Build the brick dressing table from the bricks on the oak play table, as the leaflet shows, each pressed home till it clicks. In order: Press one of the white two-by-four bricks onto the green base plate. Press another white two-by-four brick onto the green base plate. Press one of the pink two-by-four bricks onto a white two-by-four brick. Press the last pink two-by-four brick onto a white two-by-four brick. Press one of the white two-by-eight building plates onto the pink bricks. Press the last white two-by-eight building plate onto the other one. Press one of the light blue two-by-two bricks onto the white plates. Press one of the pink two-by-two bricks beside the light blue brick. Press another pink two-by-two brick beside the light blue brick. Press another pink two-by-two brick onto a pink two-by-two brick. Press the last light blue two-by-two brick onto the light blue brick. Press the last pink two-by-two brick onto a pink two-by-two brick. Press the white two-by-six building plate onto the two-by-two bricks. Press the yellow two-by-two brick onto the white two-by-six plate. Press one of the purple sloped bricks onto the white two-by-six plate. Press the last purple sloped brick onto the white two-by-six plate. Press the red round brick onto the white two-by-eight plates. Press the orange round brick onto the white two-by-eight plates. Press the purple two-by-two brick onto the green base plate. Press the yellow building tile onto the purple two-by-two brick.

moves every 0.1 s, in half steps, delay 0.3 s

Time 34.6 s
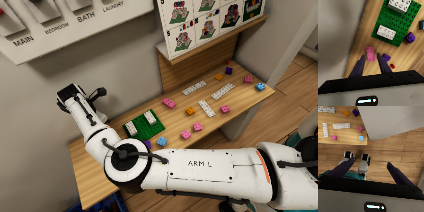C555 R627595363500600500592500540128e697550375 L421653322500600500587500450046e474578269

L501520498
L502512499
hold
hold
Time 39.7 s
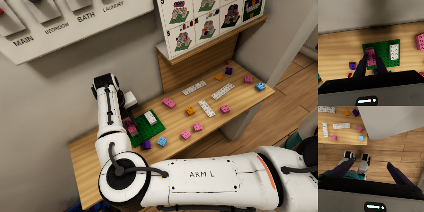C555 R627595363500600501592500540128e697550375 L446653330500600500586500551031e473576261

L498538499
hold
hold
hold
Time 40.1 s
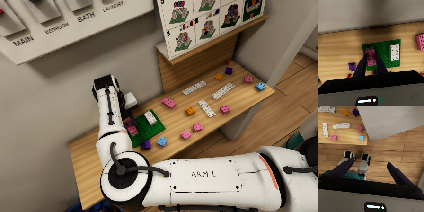C555 R628595363500600501592500540128e697550375 L446654330500600501586499551031e474577262

L498518499
L497504497499500498515
L498502499499500498512
hold
L499502498
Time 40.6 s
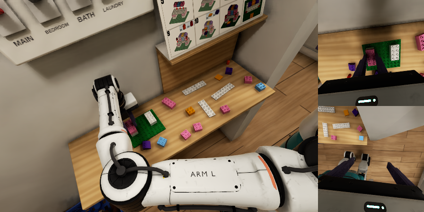C555 R627595363500600500592500539128e697550375 L446654330501600501586499551031e474577261

hold
hold
hold
L500490500
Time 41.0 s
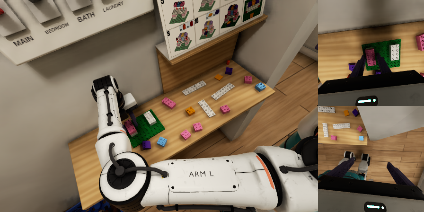C555 R627595363500600501592500540128e697550375 L446655330501600500586499551043e473577261

L500480500
L500476500
L505476503501500502503
L527466521509496510500
L556460540518490518500
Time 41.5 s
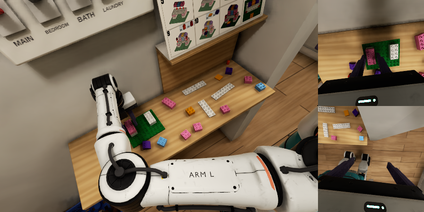C555 R627595363500600500592500540128e697550375 L446652330501600500586499551043e474576261

L582472550526484524500
L599492558528482525500
L607508564527480521500e498500513
L609514570526480517500e495498547
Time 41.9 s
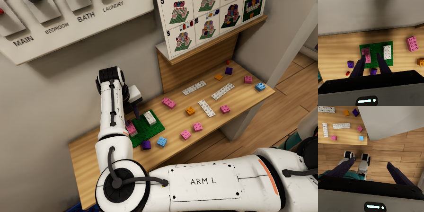C555 R627595363500600500592500540128e697550375 L454644336491599509583502556045e474575255

L602516576525480515500
L590520577522482512500
L562528561515486508500
L535530540507492504500
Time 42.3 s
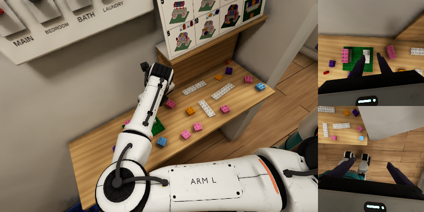C555 R627595363500600500592500540128e697550375 L477646350472592526573503568046e473575264

L514520519504496501500
hold
hold
hold
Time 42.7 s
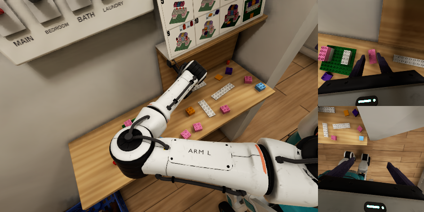C555 R627595363500600501592500540128e697550375 L489651362463587532566500575046e475579278

hold
L498510499
L494522500
L490528503
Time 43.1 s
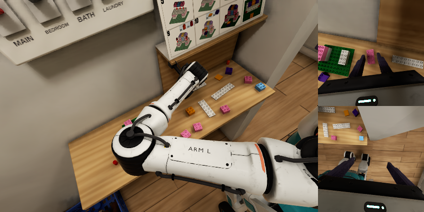C555 R627595363500600501592500540128e697550375 L489652362464587533566500575046e475579277

L493528504
L496520501
L498510501
L500506500
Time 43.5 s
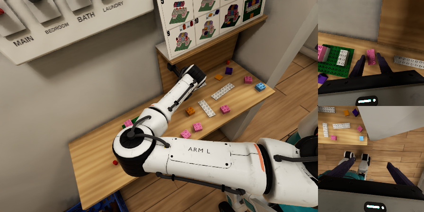C555 R627595363500600500592500540128e697550375 L488656363464587532566500575046e475581277

hold
L500500500
L500500500498500501460
L500500500500500500460
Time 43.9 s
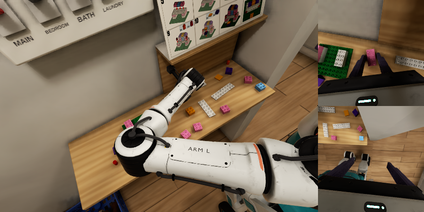C555 R627595363500600500592500540128e697550375 L488659363464587533566500575046e475582278

L500500500500500500460
hold
L500498500500500500469
hold
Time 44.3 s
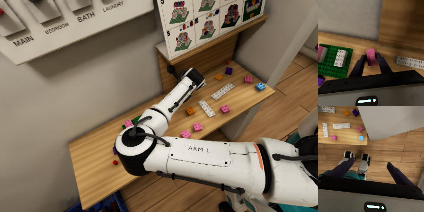C555 R627595363500600500592500540128e697550375 L488659363464587532566500575040e475582278

hold
hold
hold
hold
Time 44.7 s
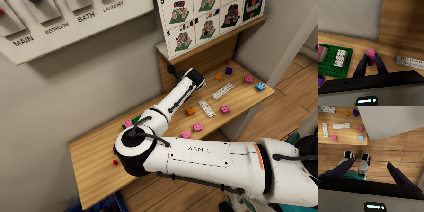C555 R627595363500600500592500540128e697550375 L488658363464587532566500575030e475582278

L499486498
L498470494500502500500
L486454481499508498500
L471448465499514498500
L451454450499520498500
L438466441500524500500
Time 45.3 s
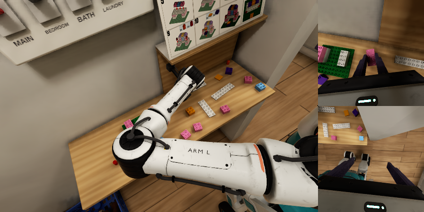C555 R627595363500600500592500540128e697550375 L486652361465588533568500573030e474580273

L430484442500526500500
L430498448500526500500
L447514462500520500500
L468522476501512502500
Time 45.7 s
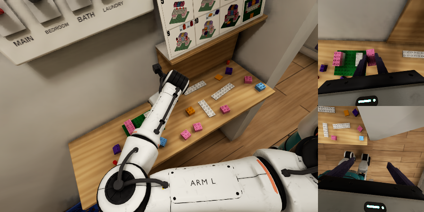C555 R627595363500600500592500540128e697550375 L474645349472588539580499560030e474576250

L484518488499504502500
hold
hold
hold
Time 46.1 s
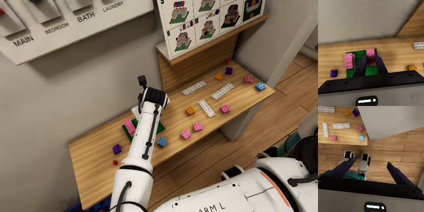C555 R627595363500600500592500540128e697550375 L465648343476587542586499551030e477576241

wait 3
L502508501
L505516503
L504516501
L502512499
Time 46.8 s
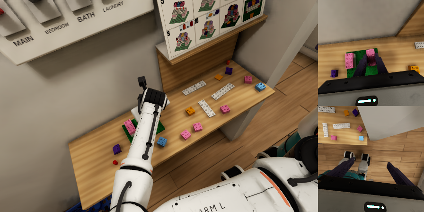C555 R627595363500600500592500540128e697550375 L465648343475588541586500552030e476576241

hold
L499504498
hold
hold
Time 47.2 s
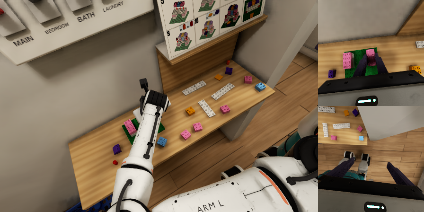C555 R627595363500600501592500540128e697550375 L466651343475588542586500552030e476576242

hold
L497504497
L494506495499500498500
L495506497
hold
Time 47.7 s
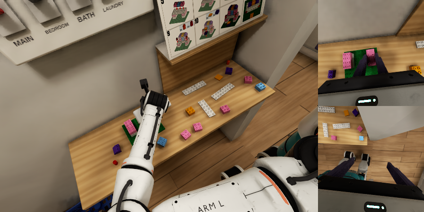C555 R627595363500600500592500540128e697550375 L466651343475587542586500551030e476576242

L500504500
L499504498
hold
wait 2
L498504499498500501500
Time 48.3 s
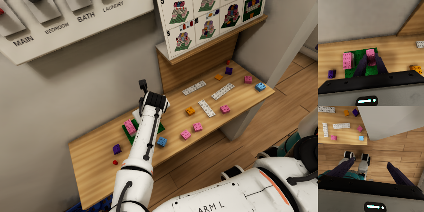C555 R627595363500600500592500540128e697550375 L466652343476587542586499551030e476576241

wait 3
L498512499
L499520498
L499528498
L499536498
L499534498
hold
hold
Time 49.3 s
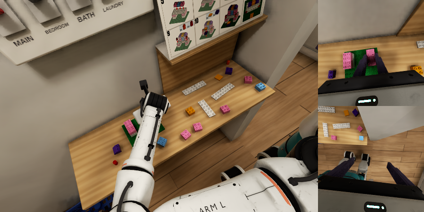C555 R627595363500600501592500540128e697550375 L466652343475587543586500551031e476576241

L499518498
L499508498495498497514
L499506498495498497512
L500504500498500499500
hold
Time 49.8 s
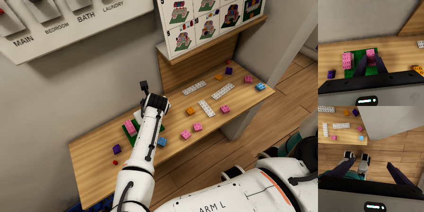C555 R627595363500600501592500539128e697550375 L466652343474587543586500551030e476576241

hold
L500500500
hold
L500500500
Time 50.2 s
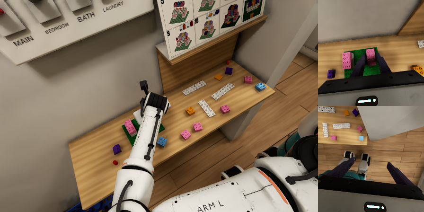C555 R627595363500600500592500540128e697550375 L466653343475587542586500552042e476577242

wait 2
L499490498
L498480499
L498478501
L504480501498504501503
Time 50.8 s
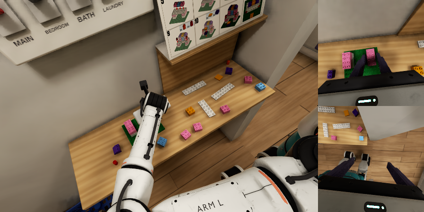C555 R627595363500600500592500540128e697550375 L466652343475588541586500552042e476576242

L536480502496518501500
L573480505494534502500
L600488514492548502500
L615500522492554502500
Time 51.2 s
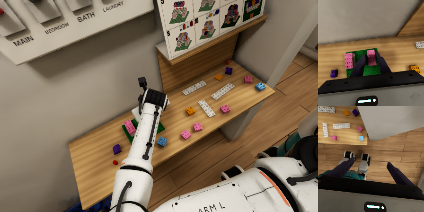C555 R627595363500600500592500540128e697550375 L467648342476588541587501549042e477576241

Re502500499 L619508527494556500500e490496545
L616508530496556499500
L614508532495556497500
L615510534497558497500
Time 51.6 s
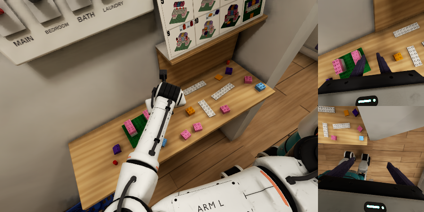C555 R627595363500600500592500540128e697550375 L489646346490590543599504514042e475576247

L615502541499556496500
L615496543501556496500e501500585
L614494547502556493500e506498588
L612494552504554493500e514500594
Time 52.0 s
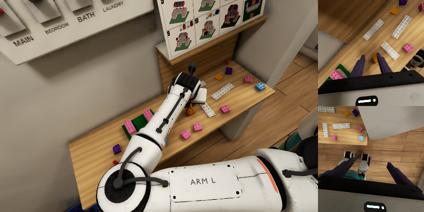C555 R627595363500600501592500540128e697550375 L515648354510591540596503471045e473576263

L607502558506552492500
L599510558506548492500
L576518546505536494500
L547522530505520496500
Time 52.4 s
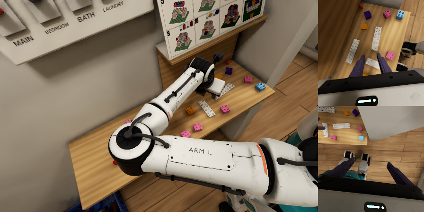C555 R627595363500600501592499539128e697551375 L540647365529589534575500434045e477577285

L521516513503508497500
hold
hold
hold
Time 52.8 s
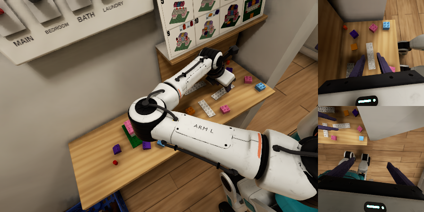C555 R627595363500600501592500540128e697550375 L554651373540587528557500418045e482581296

hold
L500500500
L501502502
L502514508
L504528513498498501500
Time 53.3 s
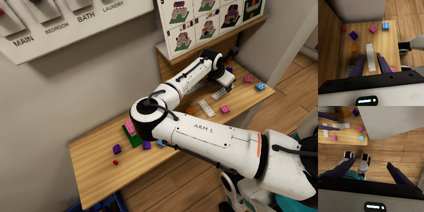C555 R627595363500600500592500540128e697551375 L554651373540587528557500418045e481581296

L505536511
L509536508
L507524504
L504514501
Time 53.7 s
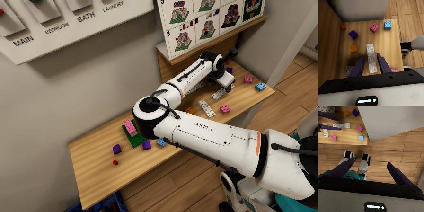C555 R627595363500600500592500540128e697551375 L555656375540587527558499419045e483584299

hold
hold
L500500500502500501460
L500500500502500501460
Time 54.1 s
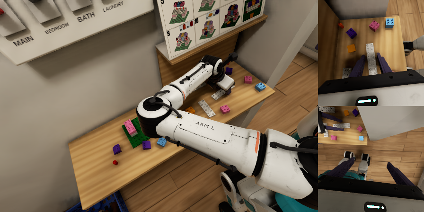C555 R627595363500600500592500540128e697551375 L556660376540587528558499419045e484586300

L500500500500500500460
hold
L500500500500500500465
L500500500
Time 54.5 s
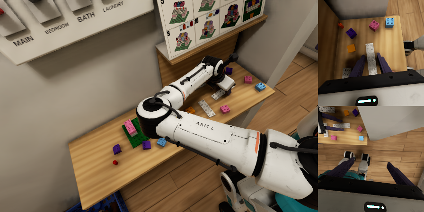C555 R627595363500600500592500540128e697551375 L556660376540587528558500419035e484586300

hold
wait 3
L498484499
L492468494e493478492
L472460475
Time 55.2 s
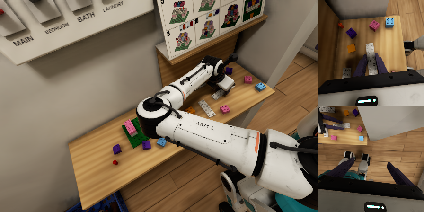C555 R627595363500600500592500540128e697551375 L556660376540587528558500419031e484586300

L448462453
L425470439499502498500
L413478432498504499500
L403482433
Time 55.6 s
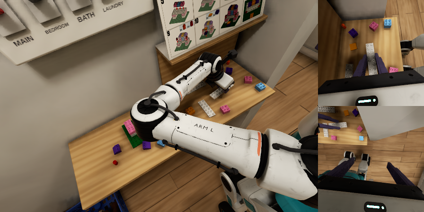C555 R627595363500600500592500540128e697550375 L548651369540587529558501419031e479581292

L396484437498504501500
L394486440
L393484442500502500500
L392484445500504500500
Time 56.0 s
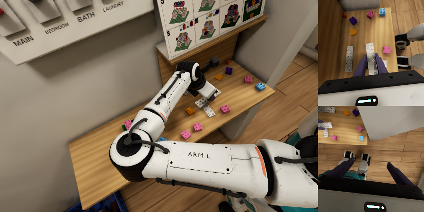C555 R627595363500600500592500540128e698550375 L529648356540587528556500417031e474579269

L389486450
L389488456498502501500
L388490463498502501500
L388492469
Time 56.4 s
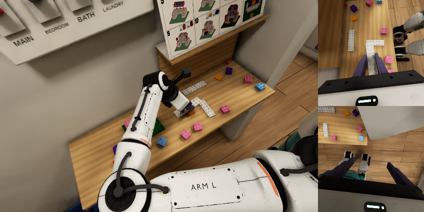C555 R627595363500600500592500540128e698550375 L505644344541587527555500416031e474577251

L387496471499504502500e499494502
L382504475e494494516
L385510478501502502500
L412516487
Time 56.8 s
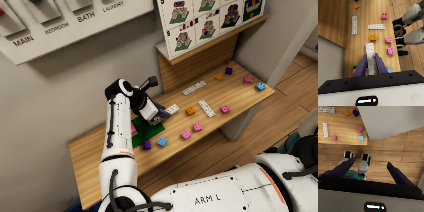C555 R627595363500600501592500540128e698550375 L480642336542587526553499415031e475576248

L448518495
L477512499499500502500
hold
hold
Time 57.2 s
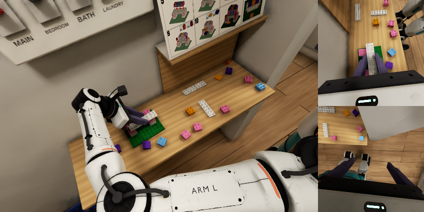C555 R627595363500600501592500540128e697550375 L461645333542587526552500415031e474577254

hold
hold
hold
hold
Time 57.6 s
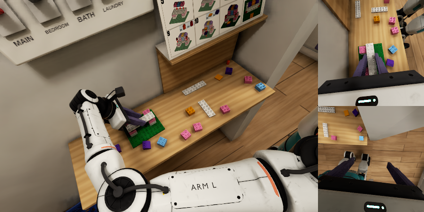C555 R627595363500600500592500540128e697550375 L460645333542587525552500415031e474577254

L497506503
L495512504500502500500
L497514503
L499510502
L501506502
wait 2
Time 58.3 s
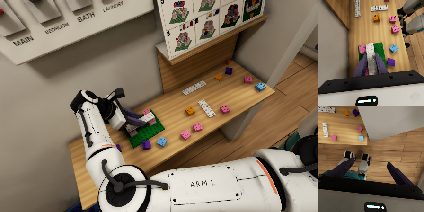C555 R627595363500600500592500540128e697550375 L459648333542587525551500414031e474578256

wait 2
L502502499
L504502499500498500500
L501502498
hold
L498502499
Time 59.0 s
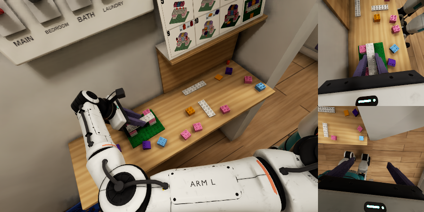C555 R627595363500600500592500540128e697550375 L459648333542587525552500414031e474578255

L498502501
hold
hold
hold
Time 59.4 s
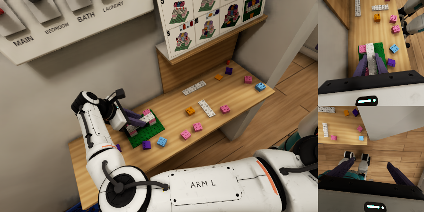C555 R627595363500600500592500540128e697550375 L459648333542587525552500415031e474578255

L501502502
hold
L502504501
L502506501
L500514500
L500524500
L500536500
L500546500
L500540500
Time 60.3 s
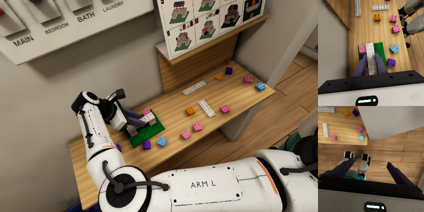C555 R627595363500600501592500540128e697550375 L459648333542587526552500415031e474578256

hold
hold
L502518499
L502504499497500503514
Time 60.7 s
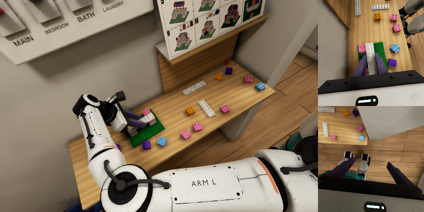C555 R628595363500600501592500540128e697550375 L459650333543586527552501415031e474579256

L502502499498500501512
L502500499498500501500
hold
hold
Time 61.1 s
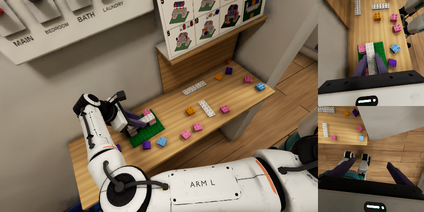C555 R627595363500600500592500539128e697550375 L459650333542587526552500415031e474579255

hold
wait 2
L500488500
L505476503500498500540
L531472512498482499540
